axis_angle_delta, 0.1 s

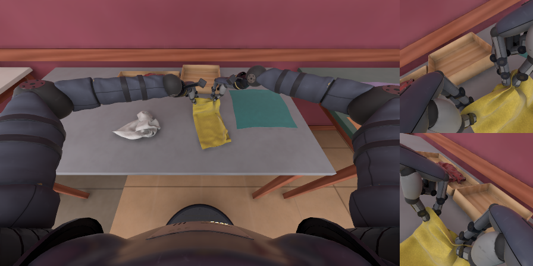R 650 -69 90, -2 37 -93, 84 51 18, 0, tips 15 36 125, 24 48 125, 7 50 125, -10 43 56, -22 42 51. L 640 24 81, 12 -26 -96, -99 8 -14, 0, tips 15 -36 125, 25 -50 126, 6 -50 125, -10 -42 56, -22 -41 51. Base. Head 0 54. Camera 123 0 522, 58 0 -81, 0 -100 0

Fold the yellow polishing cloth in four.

right position: -1.9 -0.5 0.8; rotation: 0.04 -0.99 0.16 1.5; thumb: 0.1 1.5 -0.5; index: -0.2 -0.6 -0.2; middle: -0.1 -0.6 -0.2; ring: 0.0 -0.1 0.0; little: 0.0 0.0 0.0
left position: -1.9 -0.3 1.3; rotation: -0.63 -0.75 -0.20 2.7; thumb: 0.1 -1.3 -0.5; index: -0.3 0.8 -0.3; middle: 0.0 0.6 -0.3; ring: 0.0 -0.2 -0.1; little: 0.0 0.0 0.0
base: 0.0 0.0 0.0
